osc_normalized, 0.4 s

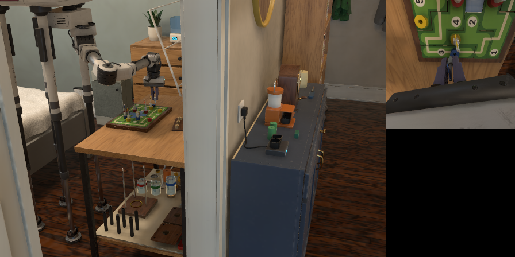R 580 119 56, 0 0 -100, -97 -24 0, 11. Base. Camera 1566 -1974 820, -32 87 -38, 94 34 -1

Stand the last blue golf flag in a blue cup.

[-0.054, -0.012, -0.043, 0.000, 0.000, 0.000, 0.85, 0.000, 0.000, 0.000]
